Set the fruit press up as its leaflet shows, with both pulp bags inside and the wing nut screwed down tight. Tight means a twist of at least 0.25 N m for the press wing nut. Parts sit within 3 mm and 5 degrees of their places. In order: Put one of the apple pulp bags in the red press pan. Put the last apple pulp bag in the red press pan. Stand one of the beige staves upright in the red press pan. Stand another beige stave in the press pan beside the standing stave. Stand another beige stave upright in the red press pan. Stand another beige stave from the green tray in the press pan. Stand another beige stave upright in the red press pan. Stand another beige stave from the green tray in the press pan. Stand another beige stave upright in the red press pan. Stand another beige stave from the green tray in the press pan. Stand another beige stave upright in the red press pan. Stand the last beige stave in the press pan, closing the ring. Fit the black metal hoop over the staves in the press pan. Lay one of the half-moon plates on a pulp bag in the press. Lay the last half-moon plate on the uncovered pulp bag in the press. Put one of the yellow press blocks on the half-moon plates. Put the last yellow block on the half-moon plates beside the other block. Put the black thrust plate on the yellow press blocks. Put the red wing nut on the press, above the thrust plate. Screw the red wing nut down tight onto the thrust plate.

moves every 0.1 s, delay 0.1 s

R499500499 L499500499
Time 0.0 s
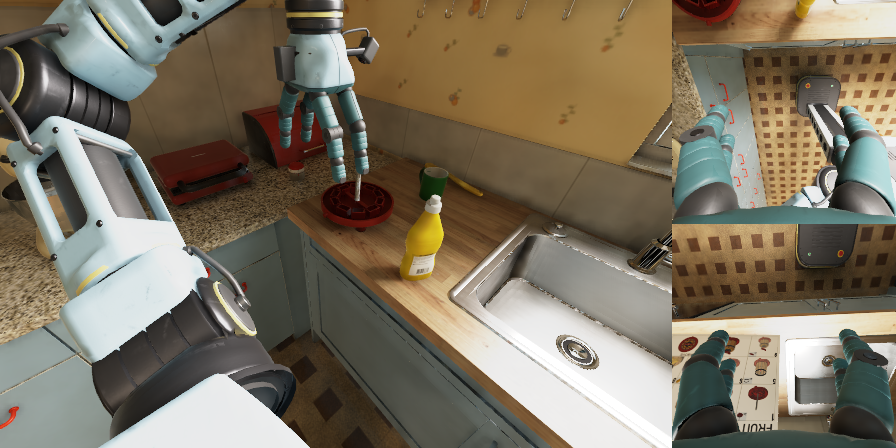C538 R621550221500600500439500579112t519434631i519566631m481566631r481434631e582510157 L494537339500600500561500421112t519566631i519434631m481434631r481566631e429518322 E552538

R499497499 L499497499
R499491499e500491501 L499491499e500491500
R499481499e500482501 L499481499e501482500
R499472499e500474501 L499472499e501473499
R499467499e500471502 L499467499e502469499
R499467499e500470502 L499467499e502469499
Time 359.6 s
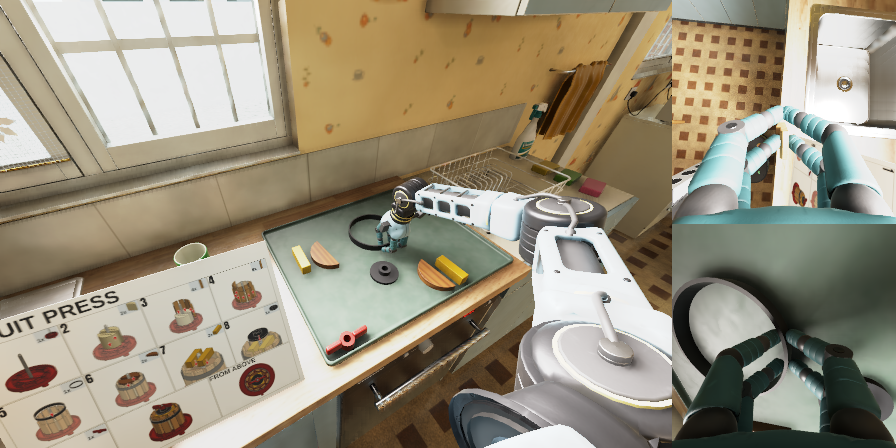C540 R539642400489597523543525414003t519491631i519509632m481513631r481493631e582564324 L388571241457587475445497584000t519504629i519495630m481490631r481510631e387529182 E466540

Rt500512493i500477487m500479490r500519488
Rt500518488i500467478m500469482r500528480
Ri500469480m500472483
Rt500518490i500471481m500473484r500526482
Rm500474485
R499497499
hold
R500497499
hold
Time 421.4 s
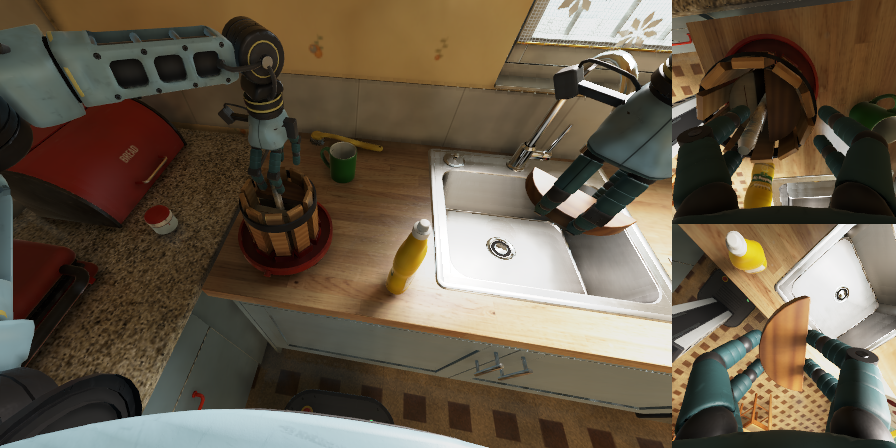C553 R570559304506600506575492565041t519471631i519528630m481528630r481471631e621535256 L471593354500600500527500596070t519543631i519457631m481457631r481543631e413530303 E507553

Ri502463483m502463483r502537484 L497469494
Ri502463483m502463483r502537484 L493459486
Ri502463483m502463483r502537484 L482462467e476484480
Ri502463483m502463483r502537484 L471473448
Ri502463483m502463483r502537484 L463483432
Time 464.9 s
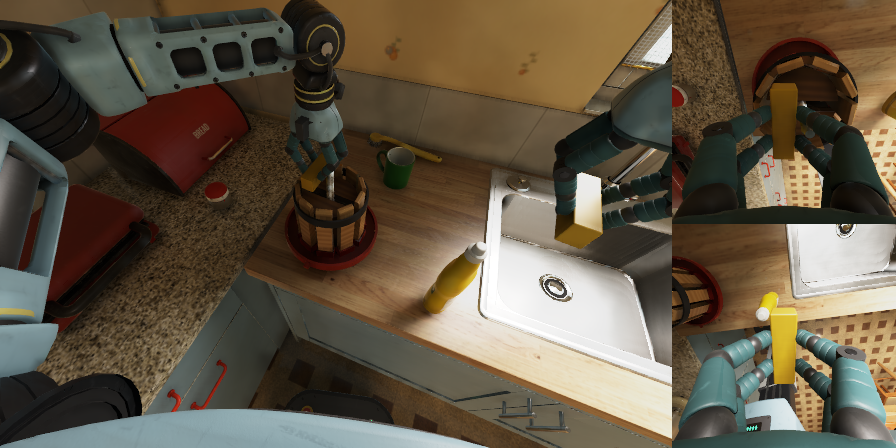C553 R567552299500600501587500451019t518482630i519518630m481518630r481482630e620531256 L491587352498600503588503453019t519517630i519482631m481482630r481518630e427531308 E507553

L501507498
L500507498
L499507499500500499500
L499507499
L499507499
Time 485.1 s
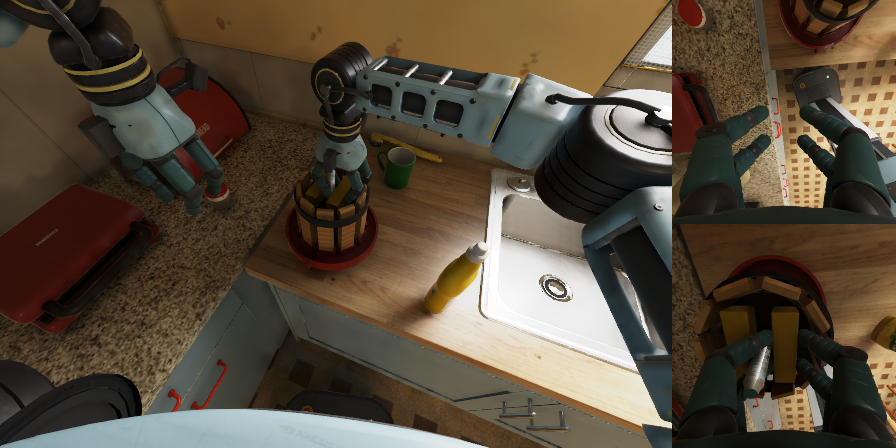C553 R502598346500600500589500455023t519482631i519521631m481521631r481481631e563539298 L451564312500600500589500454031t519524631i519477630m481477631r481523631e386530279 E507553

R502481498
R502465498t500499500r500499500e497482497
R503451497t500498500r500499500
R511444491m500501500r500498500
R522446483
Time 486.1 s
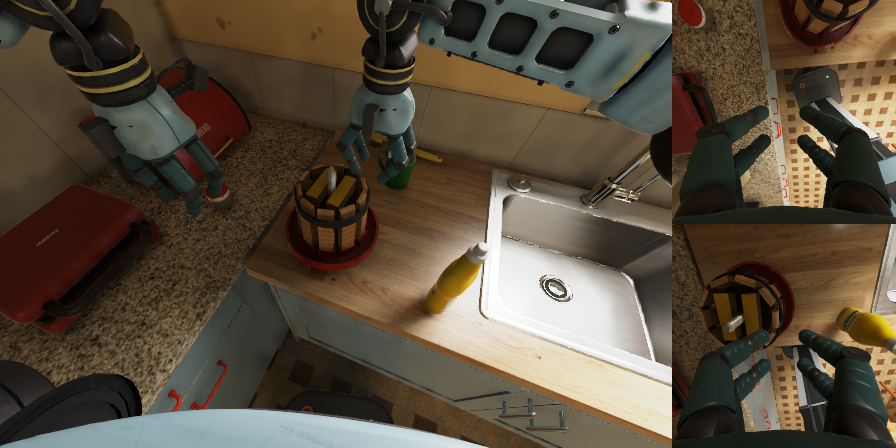C553 R518573334500600502589501455029t519478630i519523631m481523631r481477631e582527290 L451564312500600500589500454031t519524631i519477630m481477631r481523631e386530278 E507553

R575484444e569502451
R574484444e564504444
R574484445
R571485447
R566487451
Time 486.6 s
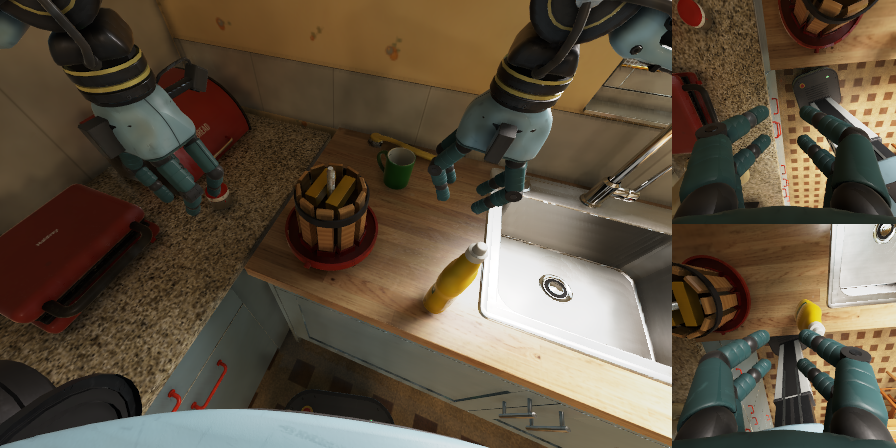C553 R547566314499600502589502455030t519478630i519523631m481523631r481477631e610527271 L451564312500600500589500454031t519524631i519477630m481477631r481523631e386530279 E507553

R553490460
R537492471
R521495483
R510498491498500500500
hold
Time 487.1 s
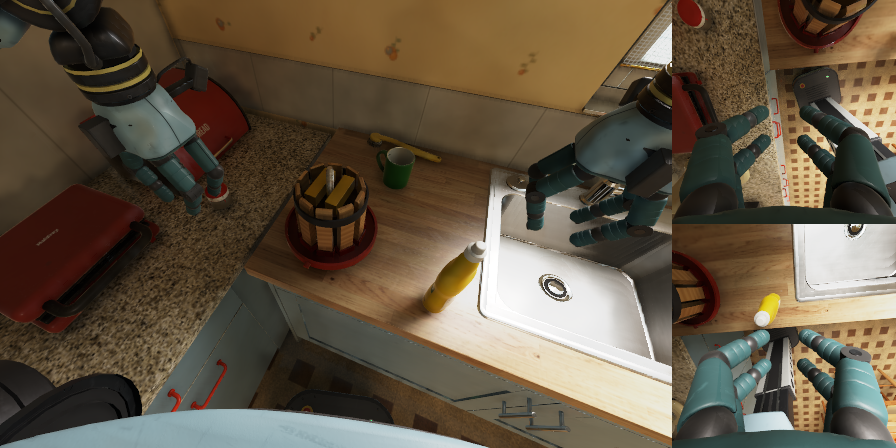C553 R567562299499600502589501455030t519478630i519523631m481523631r481477631e621533253 L451564313500600500589500454031t519524631i519477630m481477631r481523631e386530279 E507553

R501500498
hold
hold
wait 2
R499500499
hold
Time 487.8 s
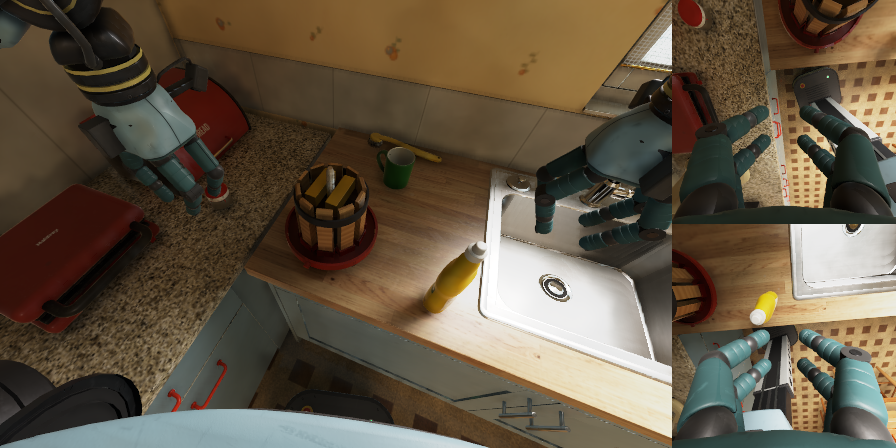C553 R568562299499600500589501455030t519478630i519523631m481523631r481477631e622534251 L451564313500600500589500454031t519524631i519477630m481477631r481523631e386530279 E507553

hold
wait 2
B500498500
B499495499
B498491499
B497487499
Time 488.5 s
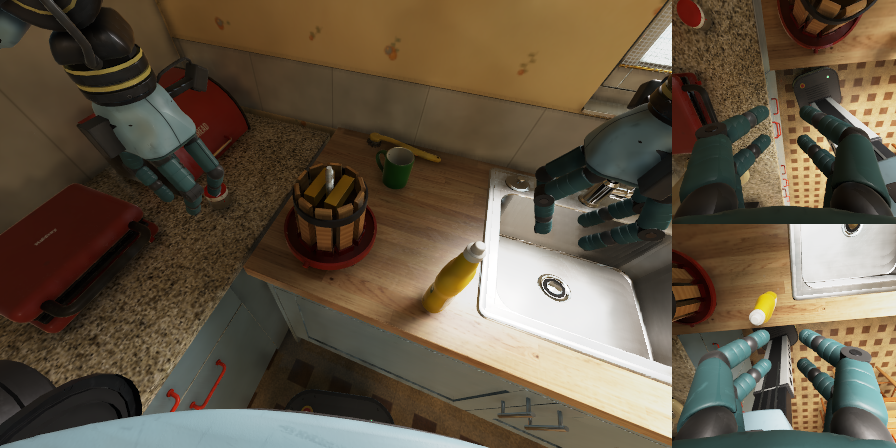C553 R568561298499600500589501455030t519478630i519523631m481523631r481477631e623533251 L451564313500600500589500454031t519524631i519477630m481477631r481523631e387530279 E507553

B496482498
B496478498
B495475497
B494472497
B493468497
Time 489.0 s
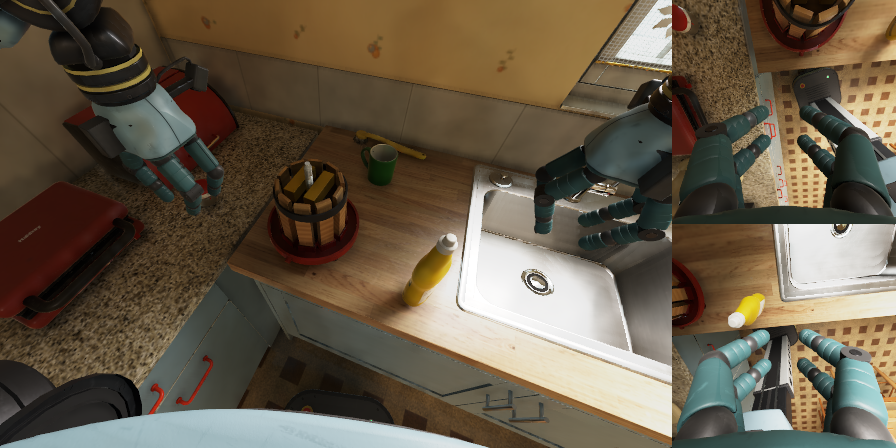C553 R568562298499600500589501455030t519478630i519523631m481523631r481477631e622534252 L451564313500600500589500454031t519524631i519477630m481477631r481523631e386530279 E507553

B493464497
B492461496
B491458495
B491455495
B490451495
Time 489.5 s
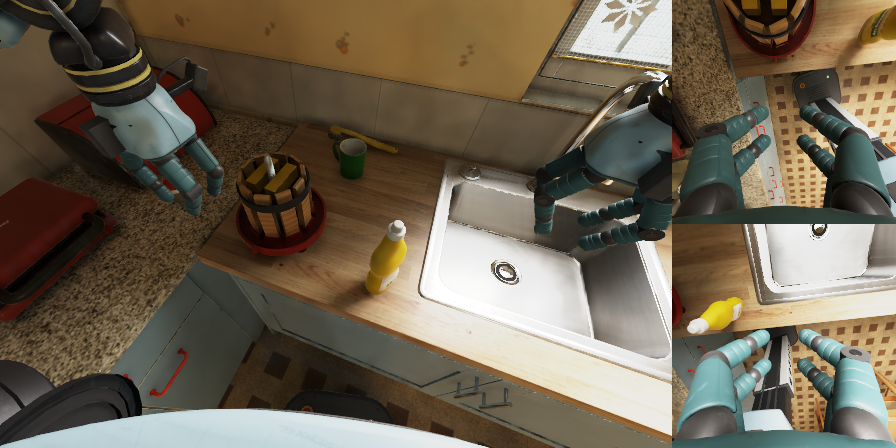C553 R568562298499600500589501455030t519478630i519523631m481523631r481477631e620533252 L451564313500600500589500454031t519524631i519477630m481477631r481523631e384530279 E507553

B489448494
B489446494
B489444494
B488441494
B487438494
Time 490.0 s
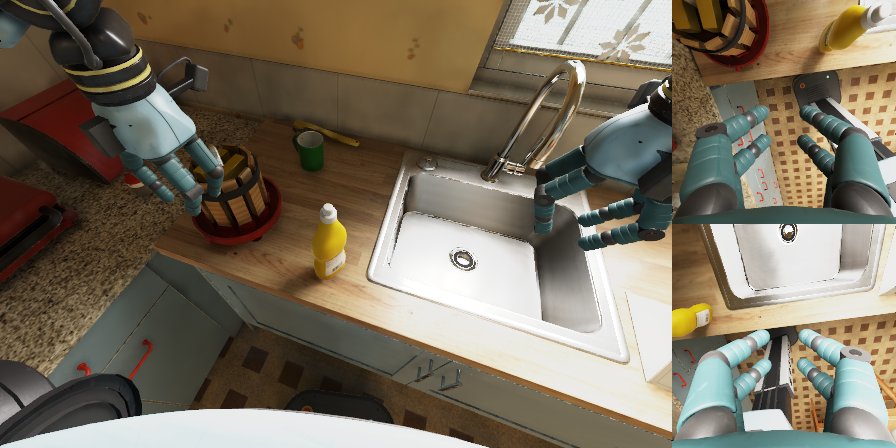C553 R568562298499600500589501455030t519478630i519523631m481523631r481477631e619534253 L451564313500600500589500454031t519524631i519477630m481477631r481523631e383530280 E507553

B487436493
B486435493
B486433493
B486431493
B486430492
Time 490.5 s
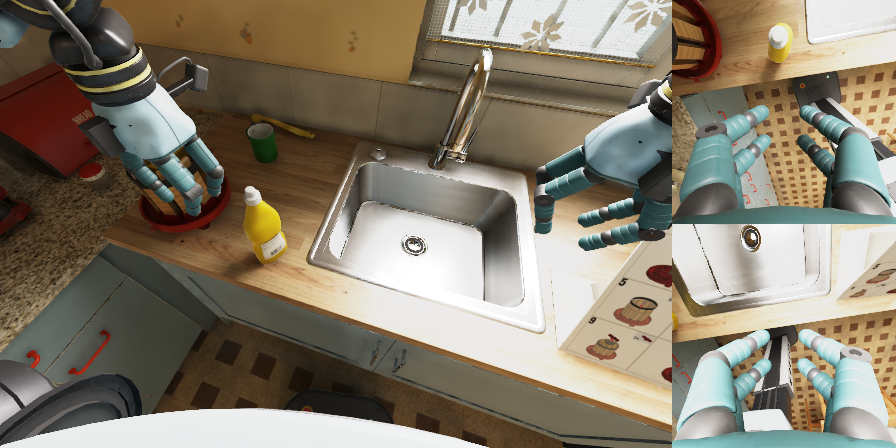C553 R568562298499600500589501455030t519478630i519523631m481523631r481477631e619534253 L451564313500600500589500454031t519524631i519477630m481477631r481523631e382530280 E507553

B485429492
B485428493
B485428493
B485428492
R499499499 B484427492
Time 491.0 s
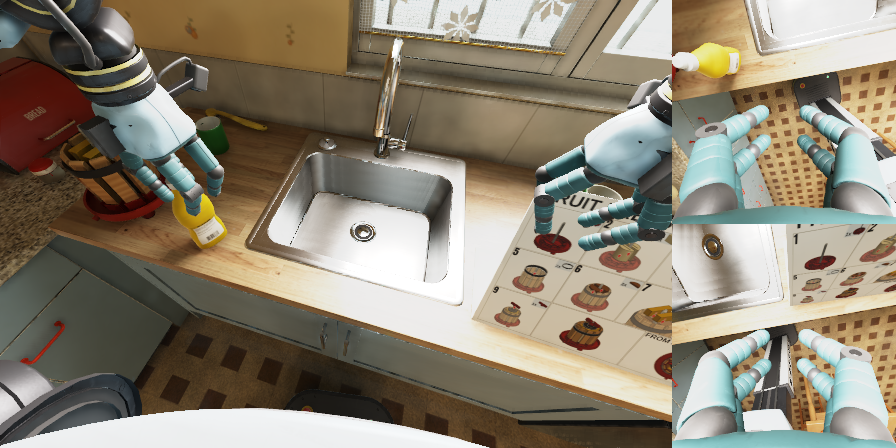C553 R568562298499600500589501455030t519478630i519523631m481523631r481477631e618534253 L451564313500600500589500454031t519524631i519477630m481477631r481523631e382530280 E507553

B484426492
B485427492
B485428492
B485428493
B485428493
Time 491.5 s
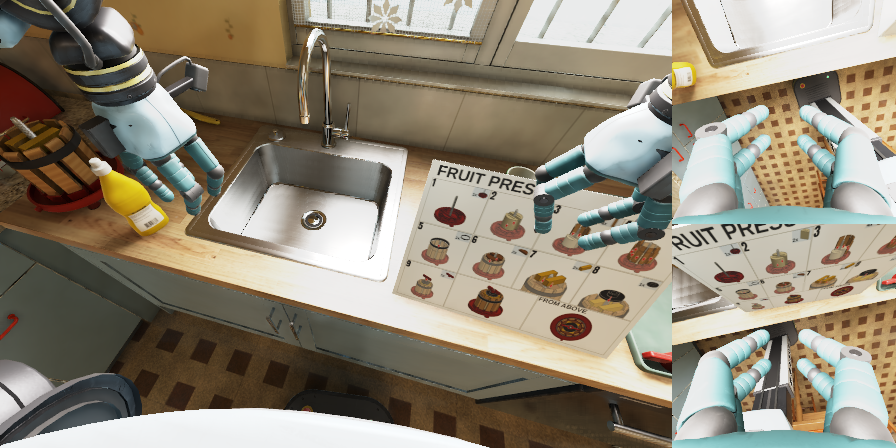C553 R567562299499600500589501455030t519478630i519523631m481523631r481477631e618533253 L451564313500600500589500454031t519524631i519477630m481477631r481523631e382530280 E507553

B486430493
B486431492
B486432492
B486434493
B487436494
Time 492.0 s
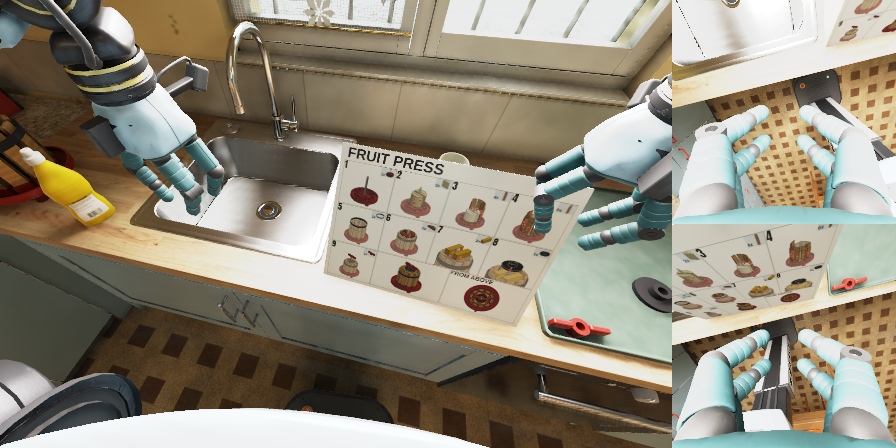C553 R567561299499600500589501455030t519478630i519523631m481523631r481477631e622533252 L451564313500600500589500454031t519524631i519477630m481477631r481523631e386530279 E507553

B487438494
B487440494
B488443494
B489445494
B489448494
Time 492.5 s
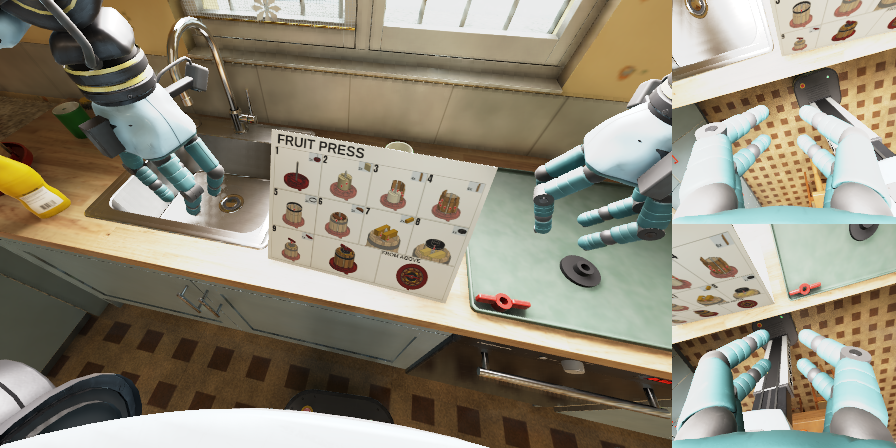C553 R567562299499600500589501455030t519478630i519523631m481523631r481477631e619533253 L451564313500600500589500454031t519524631i519477630m481477631r481523631e383530280 E507553

B490451495
B491454495
B491457495
B491460496
B492463496
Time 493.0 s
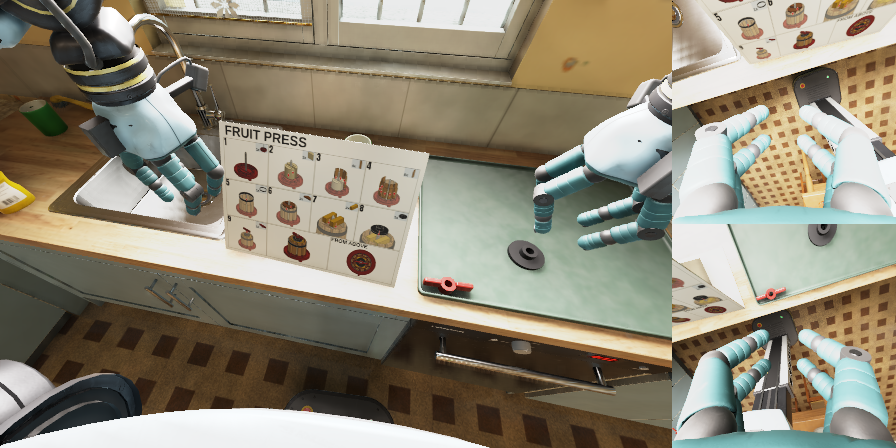C553 R567562299499600500589501455030t519478630i519523631m481523631r481477631e620533253 L451564313500600500589500454031t519524631i519477630m481477631r481523631e383530279 E507553

B493467496
B494471497
B495474498
B496478498
B497482498
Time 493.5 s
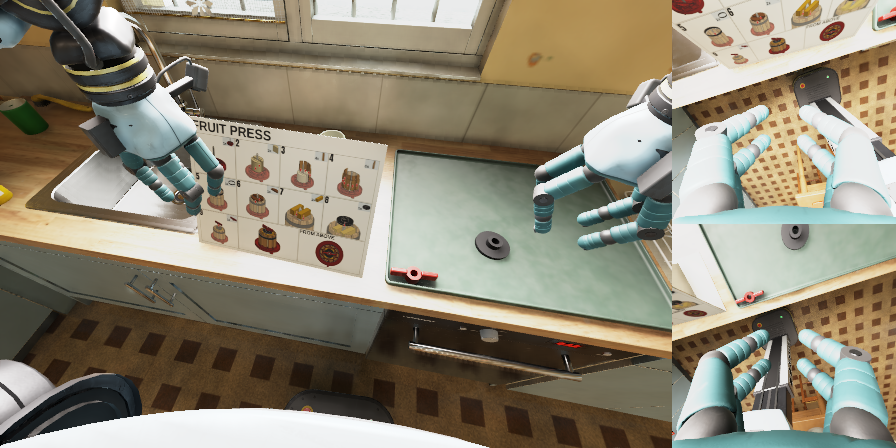C553 R567562299499600500589501455030t519478630i519523631m481523631r481477631e620533252 L451564313500600500589500454031t519524631i519477630m481477631r481523631e384530279 E507553

B497486498
B498489499
B499493499
hold
hold
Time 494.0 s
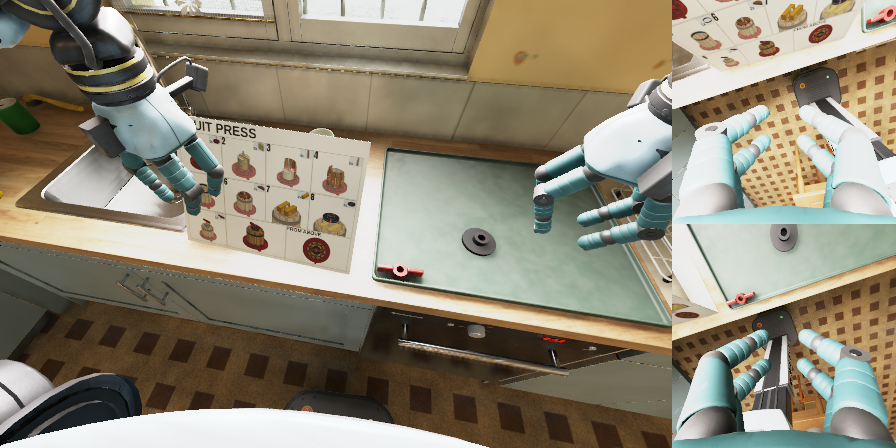C553 R567562299499600500589501455030t519478630i519523631m481523631r481477631e621533252 L451564313500600500589500454031t519524631i519477630m481477631r481523631e385530279 E507553

hold
hold
hold
hold
hold
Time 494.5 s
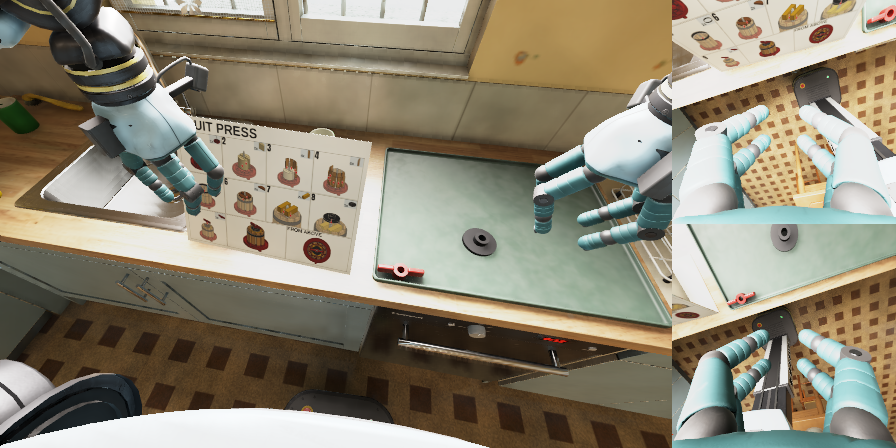C553 R567561299499600500589501455030t519478630i519523631m481523631r481477631e622533252 L451564313500600500589500454031t519524631i519477630m481477631r481523631e386530279 E507553

hold
hold
R502506503500501500500t500493500i500506500m500507500r500493500 L505504499500496500500i500499500
R504515508t500487500i500512500m500513500r500487500 L513509500500492500500t500496499i500506499m500507499r500493499
R510531519500503500500 L528519502500483500500t500498500i500502500m500502500r500498500
R515545529500504500500 L542528504500474500500t500494499i500509498m500509498r500491498
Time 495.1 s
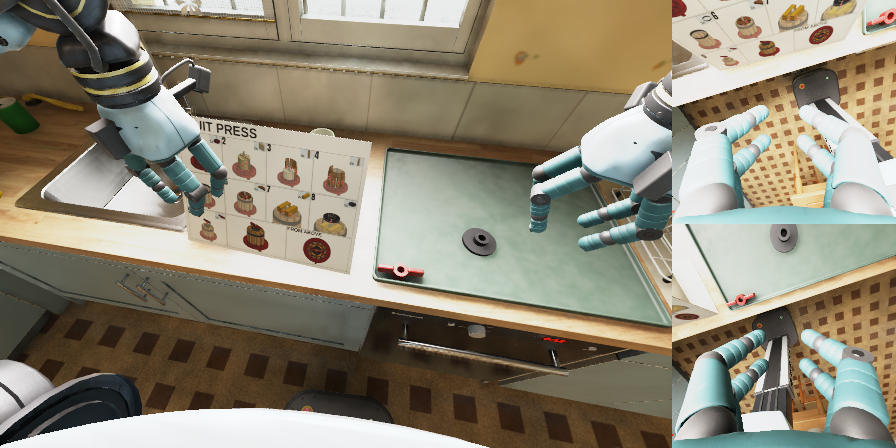C553 R568563300499600500589501454040t519472631i519528631m481528631r481472631e622534252 L453565313500600500590500457030t519523630i519477630m481478631r481523631e387530280 E507553

R519559538500506500500m500503500 L557539505500464499500t500501501i500499501m500499501r500501501
R522567543501507500500 L568547506500457499500t500501501m500498501r500502501e547486541
R523571545501507499500 L574551506501452499500
R523573545501507499500e496517516 L577553506501450499500
R523574545502507499500e492517522 L578554505501449499500
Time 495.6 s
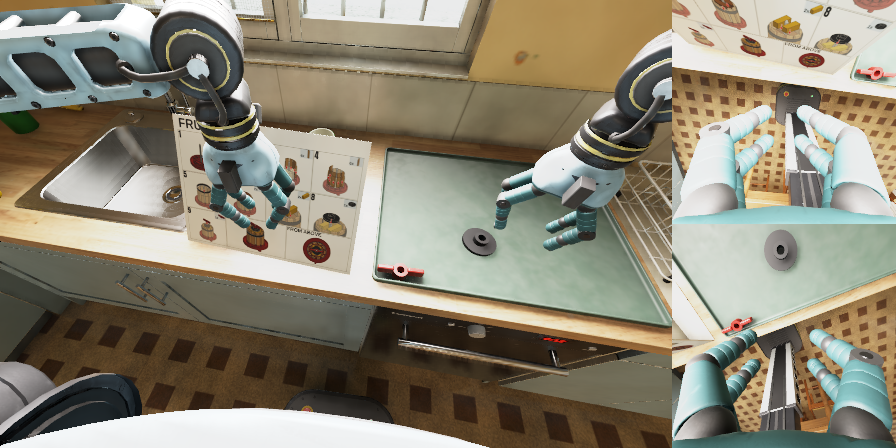C553 R575585314499600499585500447054t519465630i519535631m481535631r481464631e622541255 L474580315499600499600501502026t519521631i519479631m481480631r481520631e401525294 E507553

R523573545502508499500e490517524 L578555505501449498500m500499500
R522570543502507499500e488519526 L578555505501450498500
R520564540502506499500e486519527 L578555506502450498500
R516551531502505499500e488515522 L578555506502450498500
R511537522502504499500 L576554506502450498500
